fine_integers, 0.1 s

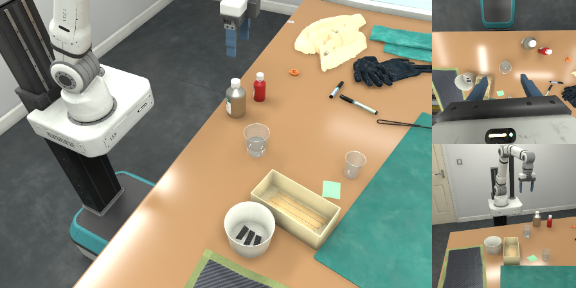R 553 119 361, -3 -4 -100, -8 100 -3, 73. Camera 909 -559 832, -37 57 -73, 87 49 -7
55318,11942,36098,1306,-31044,546,7271

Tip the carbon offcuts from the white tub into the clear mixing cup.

56627,9071,33365,3278,-30339,1415,3971
